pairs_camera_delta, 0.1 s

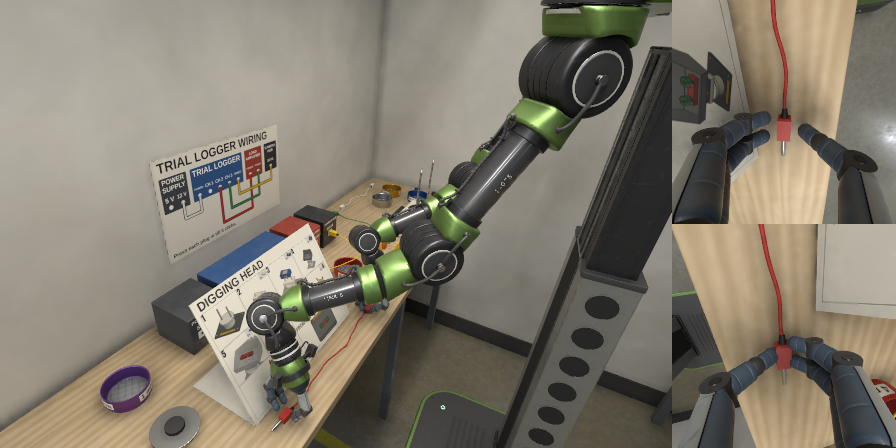R 97 250 1131, -18 80 58, -84 -43 33, 10, tips 0 -14 144, 12 13 146, -12 12 146. L -105 400 815, -10 88 46, 78 36 -52, 30, tips 0 24 146, 12 -23 146, -12 -23 147. Base. Camera 766, 4 -88 -47

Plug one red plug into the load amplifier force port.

R: position x=+0 y=+0 z=+0 grip=-10 thumb thumb_x=+0 thumb_y=+19 thumb_z=-8 index index_x=+0 index_y=-16 index_z=-7 middle middle_x=+0 middle_y=-15 middle_z=-7 | L: position x=-1 y=+4 z=+1 rotation rx=+0.1 ry=-1.1 rz=-0.7 grip=-1 thumb thumb_x=+0 thumb_y=-1 thumb_z=+0 middle middle_x=+0 middle_y=+0 middle_z=+0 | base forward=+0 left=+0 turn_left=+0.0
